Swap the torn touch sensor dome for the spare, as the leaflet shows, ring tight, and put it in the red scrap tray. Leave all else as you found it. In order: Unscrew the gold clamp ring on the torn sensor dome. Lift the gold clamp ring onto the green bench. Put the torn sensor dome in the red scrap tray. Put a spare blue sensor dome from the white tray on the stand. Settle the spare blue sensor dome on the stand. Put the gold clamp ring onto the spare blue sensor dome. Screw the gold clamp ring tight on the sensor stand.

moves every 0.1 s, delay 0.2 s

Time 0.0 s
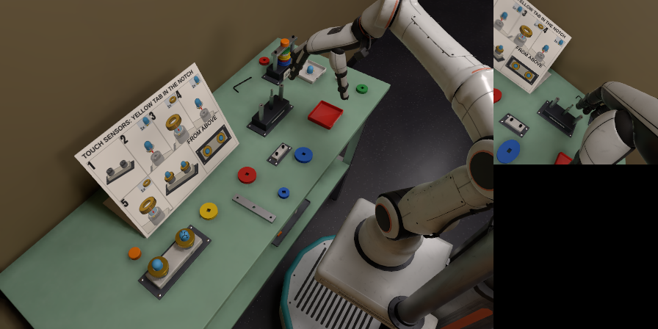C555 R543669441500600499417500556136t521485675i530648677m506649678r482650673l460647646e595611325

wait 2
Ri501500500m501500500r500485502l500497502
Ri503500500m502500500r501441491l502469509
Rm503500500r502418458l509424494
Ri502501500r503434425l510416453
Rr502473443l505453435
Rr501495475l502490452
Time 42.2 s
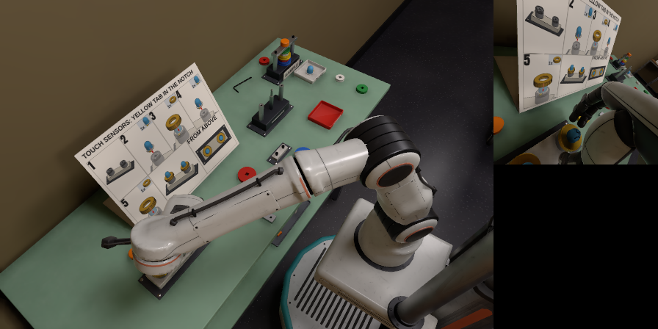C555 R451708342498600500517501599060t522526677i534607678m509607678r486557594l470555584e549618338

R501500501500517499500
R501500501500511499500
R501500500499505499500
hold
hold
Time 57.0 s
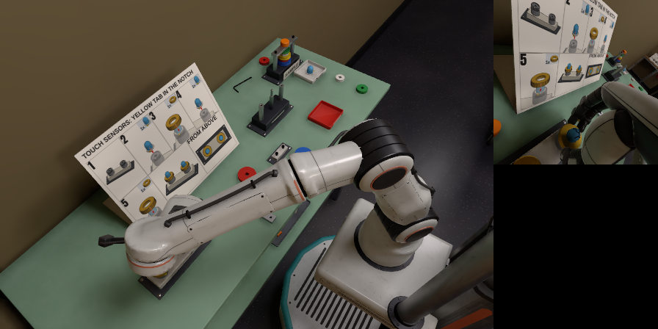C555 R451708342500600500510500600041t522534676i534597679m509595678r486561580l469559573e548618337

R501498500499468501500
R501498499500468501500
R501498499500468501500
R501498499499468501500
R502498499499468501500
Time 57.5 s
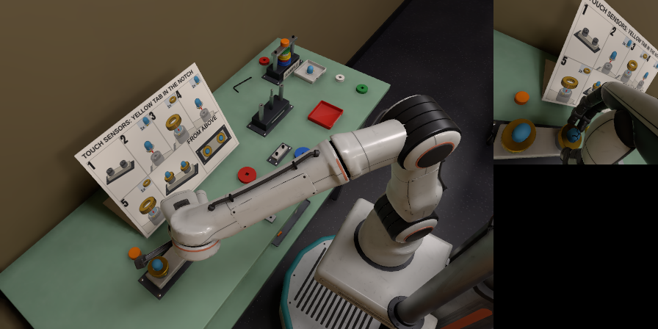C555 R451708342501600500450500587041t521534676i534597678m509595678r486561579l469559572e565611343

R502497500499468501500
R502498499499469501500
R502498499499471501500
R502497499498474501500
R502497500498478500500
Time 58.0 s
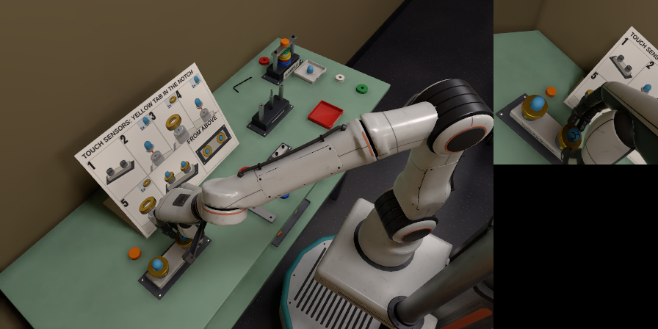C555 R451708343501600500410500544041t521534676i534597678m509596678r486561579l469559572e578608348

R502497500499480500500t504517496m499489496
R502497499499480500500
R503497499499480500500
R503497500499481500500
R503497500498481500500
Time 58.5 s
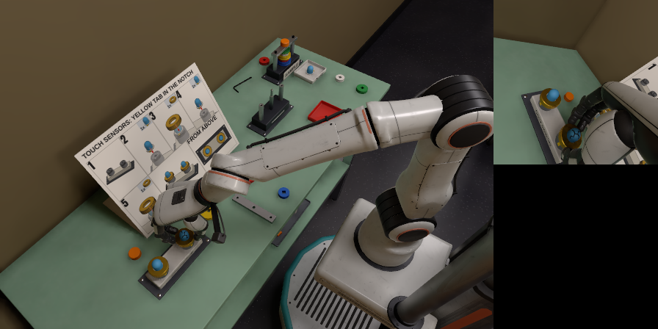C555 R450707343501600501400501502041t521535676i534597679m508596678r486561579l469559572e581607350

R503497499498479500500
R502497499499478500500
R502497499499477499500
R502497499498475499500
R502497499498472499500
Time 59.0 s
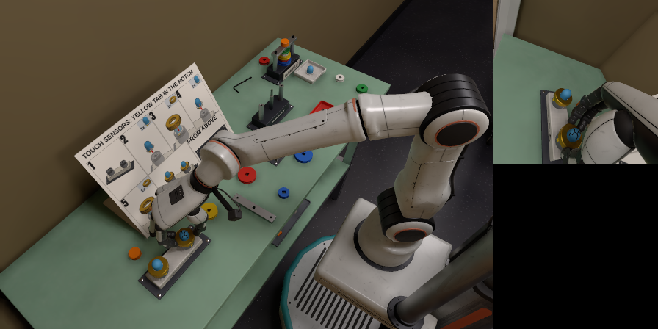C555 R450707343500600501407500464041t522535676i534597679m508596678r486561579l469559572e577608351

R502496499498469499500
R502496499498468499500
R503496499499468499500
R502496499499469499500
R502496500499474499500
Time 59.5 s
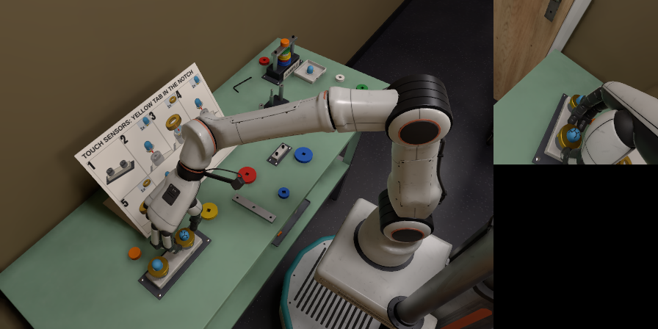C555 R450707342500600501443500418041t522534676i534597679m508596678r486561579l469559572e561612355

R502496500499481498500
R502496500499490498500
hold
hold
hold
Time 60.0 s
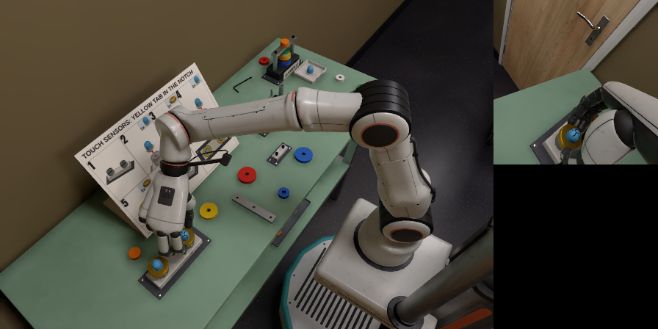C555 R449707342500600500475500403041t522534676i534597678m508595678r486561579l469559572e552615357

hold
R501499500500500500500
hold
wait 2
R501499500500500500500
hold
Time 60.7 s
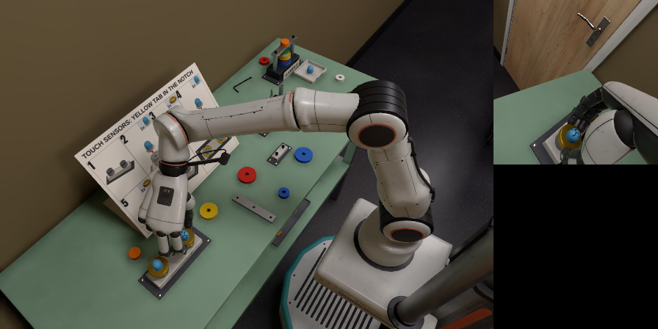C555 R449707342501600500476500403041t522533676i534596678m508595678r486561579l469559572e551616357

hold
Rt501519496m501492497
Rt501514497i499491498m500494498
Rt500505499i499497499m500498499
Rt500499500i500501500m499500500
Rt500499500i500501500m500501500
Rt500499500i500502500m500502500
Rt500498500i500502500m500503500r501500500l499500500
Rt500495500i500507500m500507500r501499502l500499502
Rt500493500i500508500m500509500r500499502l500500504
Rt500496500m501507500r499497508l501499505
Rt499500500i499502500r499498506l501499504
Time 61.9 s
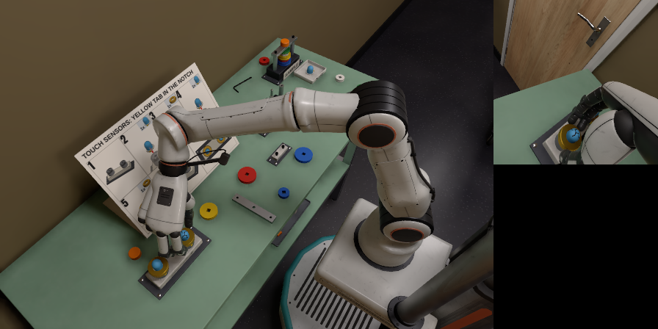C555 R449707342501600500476500403053t522528677i534603678m508601678r487560581l469558574e551616357

Rt500501500l502496505
Rr500500503l501497505
hold
Rr500500503l500500502
R502498501500501500500r500500503l500501502
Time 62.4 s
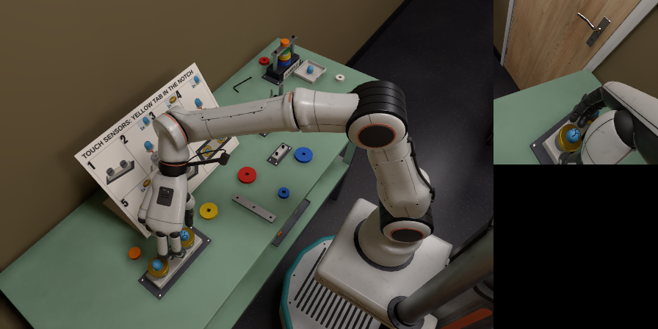C555 R449707342501600500476500403060t521526677i533607678m509607678r486558588l470555581e551616357

R503497501500506500500r500500503
R503496501500511500500
R503497501500518500500r500499502
R502498500500523501500
R502499500500530501500
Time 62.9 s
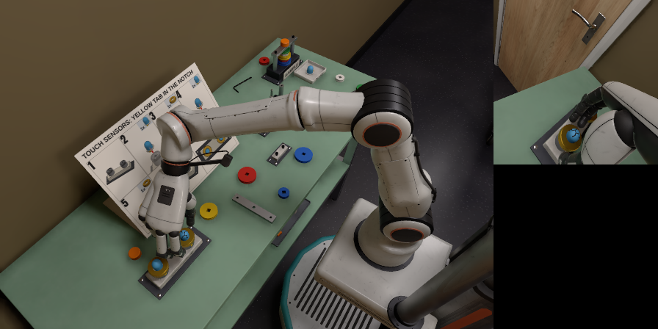C555 R450707342501600500468500405060t522526677i533607678m509607678r486558593l469556584e554615357

R502499500500535501500
R502499500501534501500
R502499499501531501500
R502499499501528502500
R502499500501524502500
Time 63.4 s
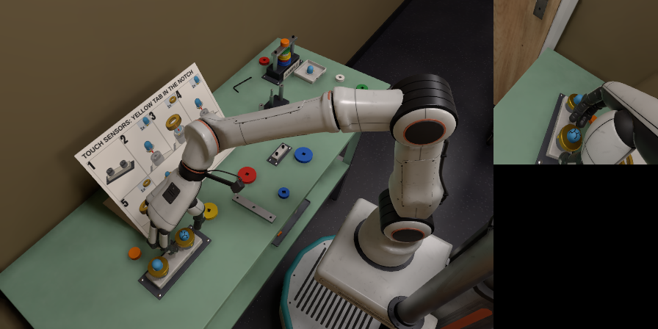C555 R450707342502600499423501436060t522526677i533607678m509607678r486557594l469556584e569609353

R501499500501522501500
R501499500501521501500
R501499499501520501500
R501499499501520500500
R501499500501519500500
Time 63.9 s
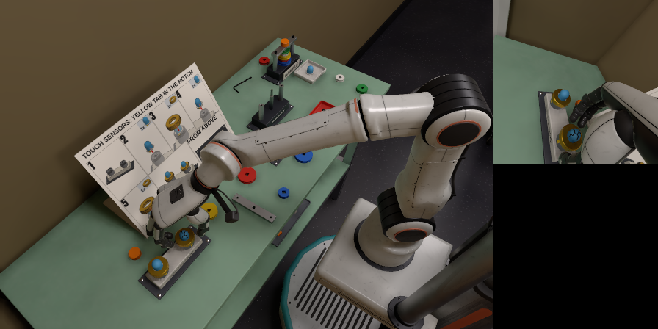C555 R450707342501600499402501478060t522526677i533607678m509607678r486557594l469556584e579608350

R501499500501519500500
R501499500501520500500
R501499500501521500500
R501499500501522500500
R500500501502526500500
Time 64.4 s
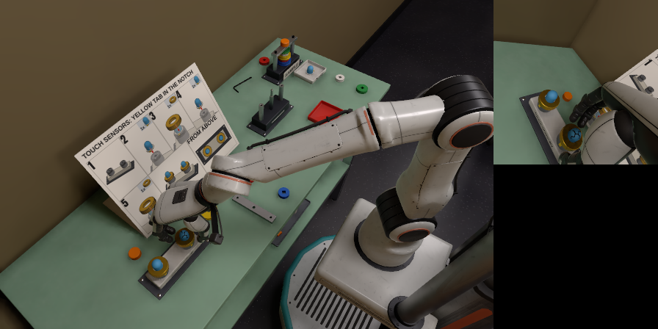C555 R451707342501600498401501515060t522526677i533607678m509607678r486557594l469556584e581607349

R500500501502532500500
R500500500501535500500
R500500500501537500500
R501500500501537499500
R501500500501537499500
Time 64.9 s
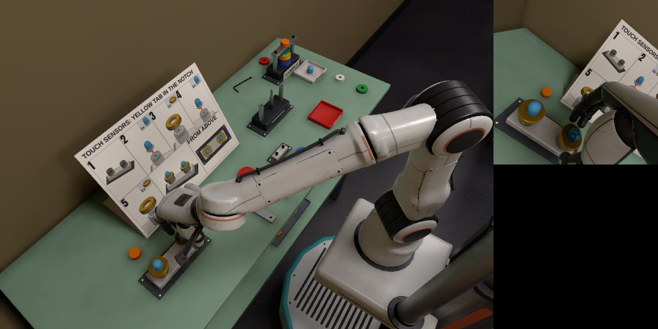C555 R451707342499600498423501564060t522526677i533607678m509607678r486557594l469556584e575608347

R501500500501538499500
R500501500501538498500
R500501500500538498500
R501502500500538498500
R501501500500534499500
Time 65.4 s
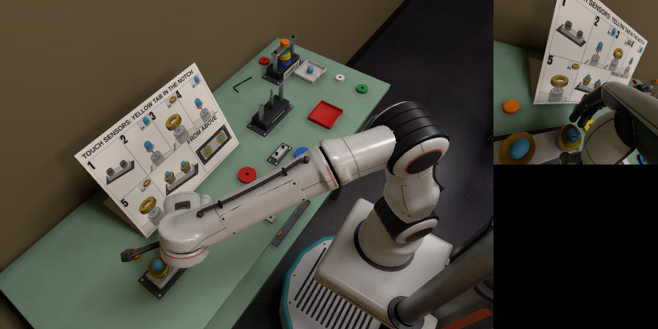C555 R451707342498600499490500600060t522526677i533607678m509607678r486557594l469556584e553616338

R501501499500529499500
R501500500500523499500
R501501500500517499500
R501501500500510499500
hold
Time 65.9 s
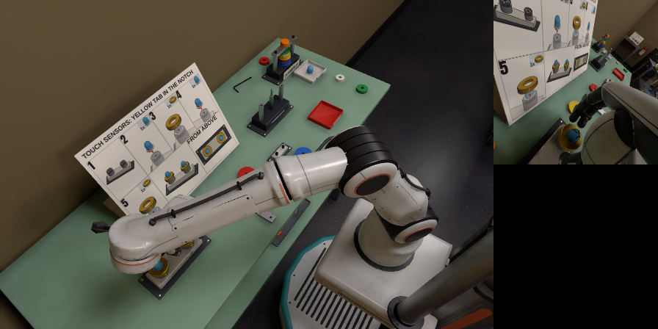C555 R451707341498600500541500591060t522526677i533607678m509607678r486557594l469556584e540623336

hold
Rt500501500i500498500
Rt500505500i500494500m500495500
hold
Rt500505500i500494500m500495500
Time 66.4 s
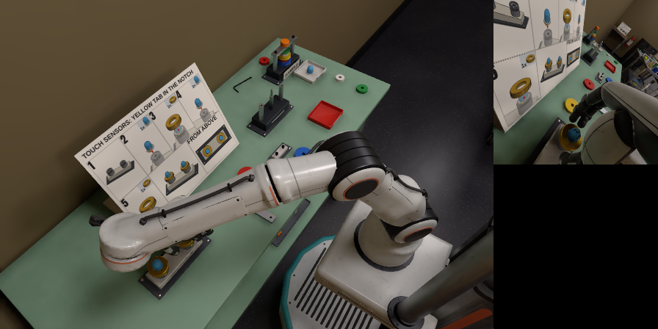C555 R451708341499600500549500587056t522527677i533604678m509605678r486557594l469556584e537625336

Rt500504500i500494500m500495500
Rt500504500i500494500m500495500
Rt500504500i500499499m500495500
Rt500499500i500500499m500495500
Rt500504499i500494499m500498499r500500499
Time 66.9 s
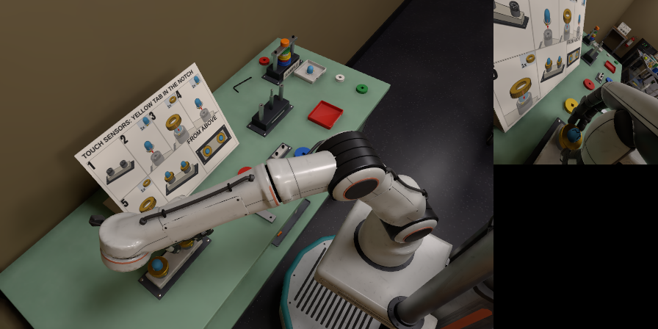C555 R451708341499600500549500587044t522533677i534599678m509597678r486557594l469556584e537625336

Rt500512498i499490499m500496498r500501496l501500497
Rt501519496i499488498m500493497r500500496l501501496
Rt501519496i498488497m500492497r500500496
Rt501519496i498487497m500491497r500500496l501501496
Rr500500496
Rr500501496l501501497
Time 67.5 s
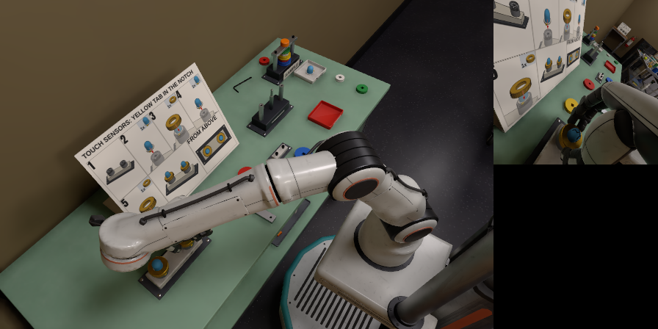C555 R451708341499600500549500587041t522534676i534597678m509596678r486557590l470556581e537625336

Rr500501496l500501497
R501498500500496500500
R501498500500489500500r499501496l500501497
R501498500500481500500
R502498500500473500500r499502498l500501498
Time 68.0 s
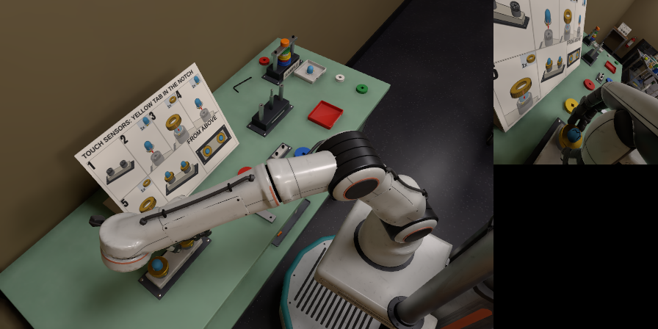C555 R451708341499600501547500588041t521534677i534596678m509596677r487558584l470558575e538625336

R502498500500468500500
R502498500500467501500t502519495r500502499
R502498500500468501500
R502498500500468501500
R502497500500467500500
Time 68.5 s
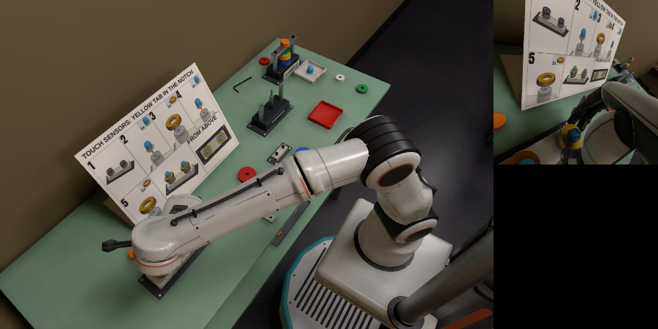C555 R451708342500600500499500600041t521534677i534596678m509596678r486560580l469559573e551617338

R502497499499467500500
R502497499499467501500
R502497500499468501500
R502497500499468501500
R502497500499468501500
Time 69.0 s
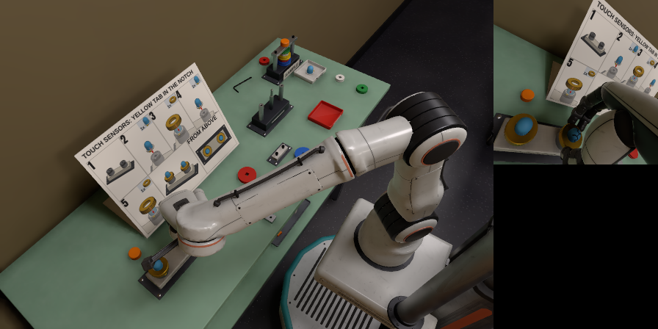C555 R451708342501600500442501582040t522535676i534597679m509596678r486560580l469559573e568610344

R502497499499469501500
R502497499499471501500
R503497500499473501500
R503497500499476501500
R502497500499479501500
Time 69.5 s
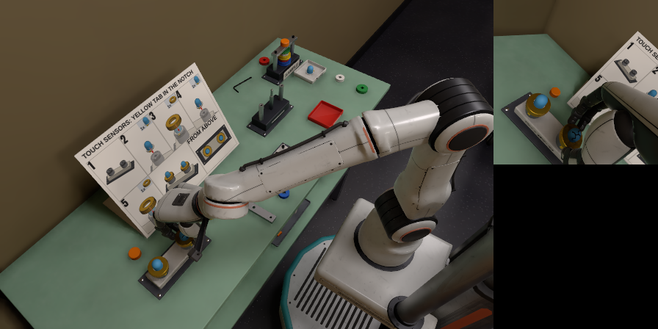C555 R451707342501600500407501536040t521535676i534597679m509597678r486560580l469559573e579608348

R502497500499480500500
R502497500499480500500
R502497500499481500500t503517497r499501499
R502497500499481500500
R502497500499479500500
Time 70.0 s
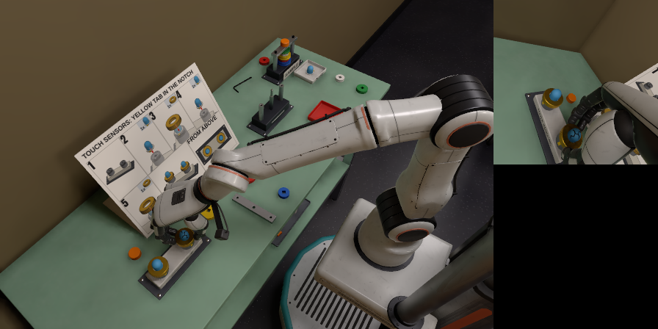C555 R450707342501600500400501496040t521535676i534597679m509597678r486560580l469559573e580607350

R502497500499478500500
R502497500499478500500
R502497500498475500500
R502497500498472500500t504518496
R502497500499470500500
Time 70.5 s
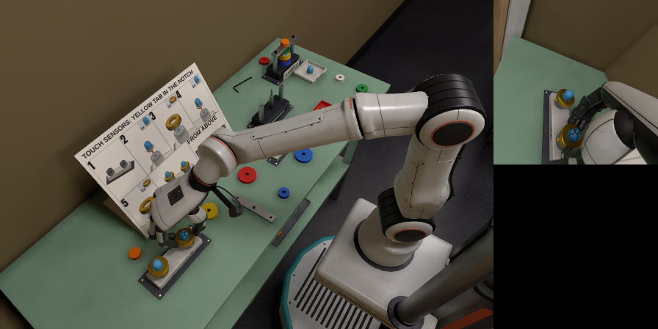C555 R450707342501600501409501458041t521535677i534597679m509597678r485561580l469559573e576608351

R502497500499469499500
R502496500499468499500
R501496500499468499500
R501497500499472499500
R502497500499480499500
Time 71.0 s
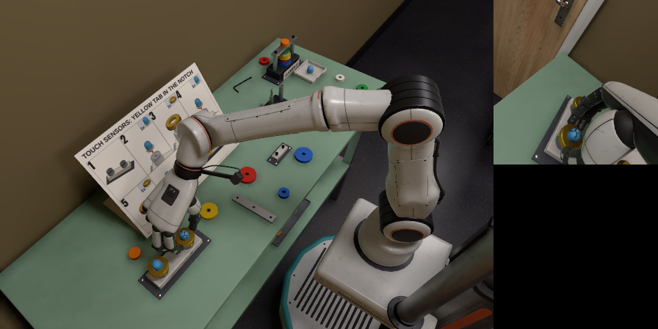C555 R450707342500600501446501416041t522535677i534597679m509597678r485561580l469559573e562611355

R502497500499489499500
R502497500499496499500
hold
hold
hold
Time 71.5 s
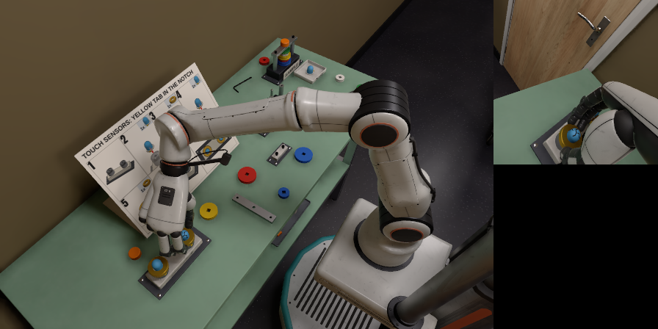C555 R449707342500600500476500403041t523535677i534597679m509596678r485561580l469559573e552615357

R501499500500500500500
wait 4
Rt501519496
hold
hold
Rt501516496i498489497m500493497
Rt500507499i499495499m500497499r501500500l499500500
Rt500499500i500501500m500501500
hold
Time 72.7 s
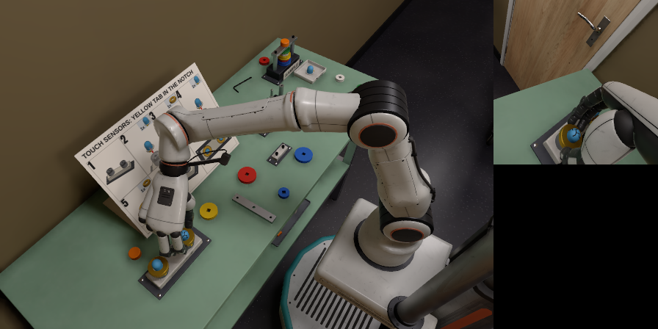C555 R449707342501600500476500403042t522533677i534597679m509596678r486561580l468559573e552616357

Rt500499500i500502500m500502500
Rt500498500i500502500m500502500r499500500l501500500
Rt500496500i500505500m500504500l501500501
Rt500492500i500509500m500508500r500498506l502498505
Rt500495500i500507499r500498505l502497507
Rt499498500i500503499r500498509l501499504
Rl500499502
Rr500499506l500500502
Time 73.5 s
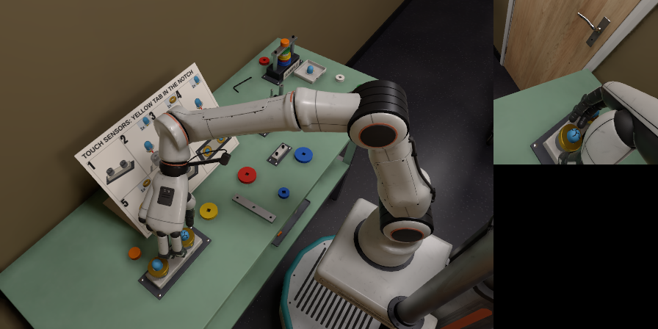C555 R449707342500600500476500403060t522525677i534607678m509606678r486559585l469557577e552616357

Rr500500503l500500502
Rr500500503l501500502
Rl500500502
Rl500500502
Rl500500502
R502498501500504500500
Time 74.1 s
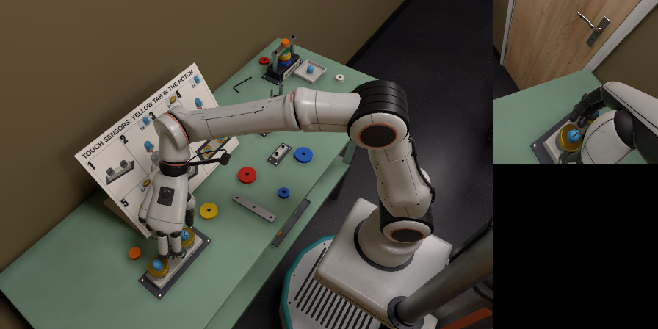C555 R449707342500600500476500403060t521525677i534607678m509606678r486558594l469557582e551616357

R502497501500510500500l501499501
R502497500500517500500l501499501
R502498500500522500500
R502498500500528501500
R502499500500534501500
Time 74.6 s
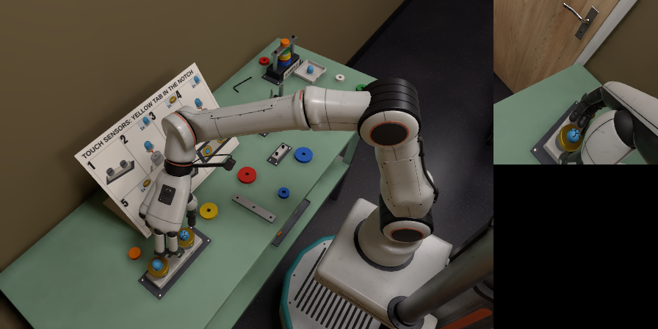C555 R450707342502600500458501409060t521526677i534607678m509606678r486557594l470556584e556614356

R502499500500535501500
R502498500501532502500
R501498500501529502500
R502498499501525501500
R502499499501522501500
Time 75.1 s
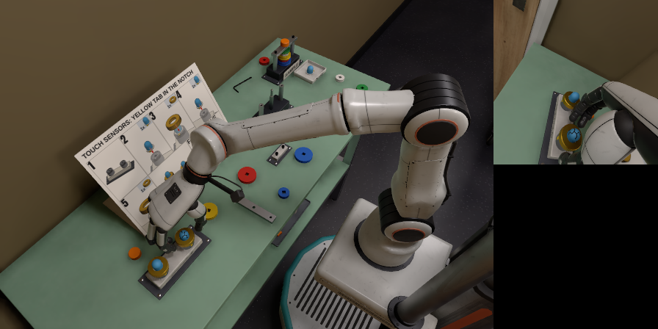C555 R450707342502600499414501449060t521526677i534607678m509606678r486557594l470556584e571609352

R501499500501521501500
R501499500501520501500
R501499500501520501500
R501499500501520500500
R501499499501520500500
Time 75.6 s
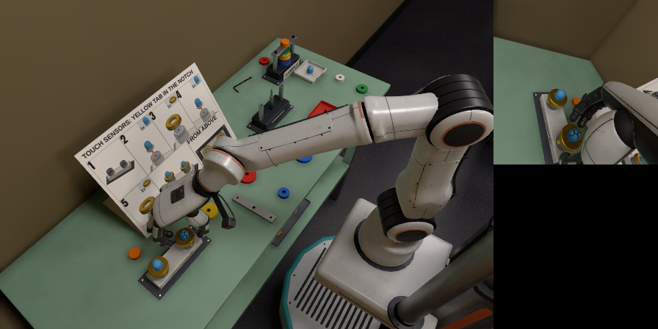C555 R450707342501600499401501488060t521526677i534607678m509606678r486557594l470556584e579607350

R501500499501520500500
R501499500501521500500
R501499501501522500500
R501499500501525500500
R501500500501531500500
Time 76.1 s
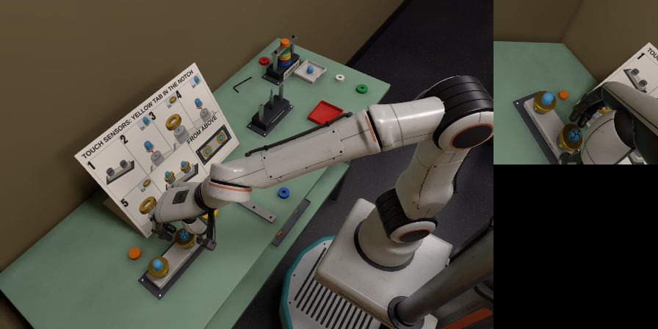C555 R451707342500600498405501531060t521526677i534607678m509606678r486557594l470556584e580607349

R500500500502535500500
R500500500502537500500
R500500500501538499500
R501500500501537499500
R501501500501537499500
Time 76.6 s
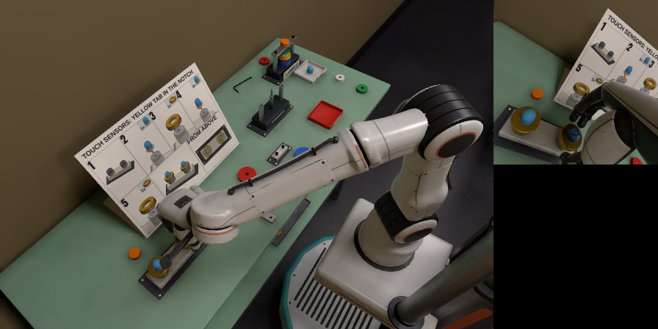C555 R451707342499600499437500578060t521526677i534607678m509606678r486557594l470556584e572609345

R501501500501537499500
R501501500500538498500
R501501500500538498500
R501501500500535498500
R501501499500529499500
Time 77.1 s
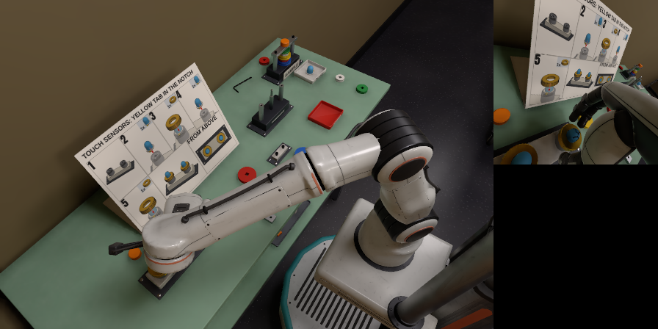C555 R451707342498600500503500600060t521526677i534607678m509606678r486557594l470556584e553615339

R501500500500523499500
R501500501500518499500
R501500501500511499500
hold
R501500500499501500500
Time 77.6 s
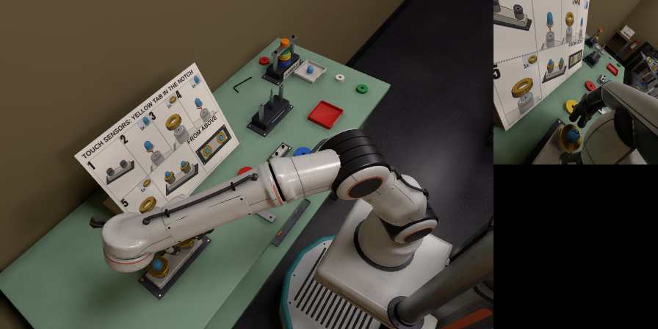C555 R451707342499600501548500588060t521526677i534607678m509606678r486557594l470556584e538625336

hold
R501499500
Rt500506500i500495500m500495500
hold
Rt500506500i500495500m500495500
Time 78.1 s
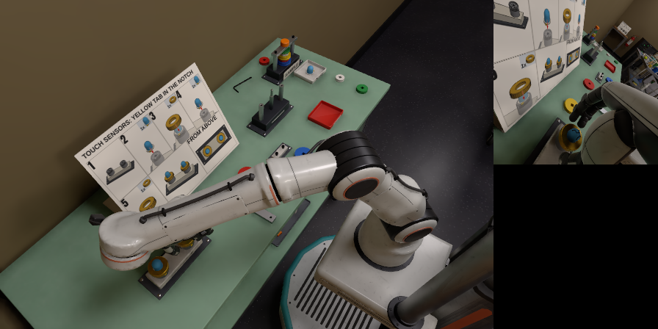C555 R451707341499600500549500587060t521526677i534607678m509606678r486557594l470556584e537625336

Rt500505500i500495500m500495500
Rt500505499m500495500
Rt500500499i500495500m500495500
Ri499500500m500499500
Rt501508499i499498500m500498499r500500499l500500499
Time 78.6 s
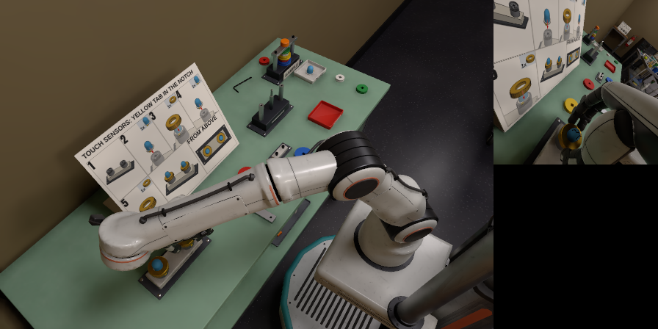C555 R451707341499600500549500587044t521533677i534599678m509597678r486557594l470556584e537625336

Rt501516497i499495499m500495498r500500496l501500496
Rt502521496i499491498m500492497l501501496
Rr500500496l501501496
Rt502519496i499491498m499491497r500500496l501501496
Rr500500496
Rr500501496l500501497
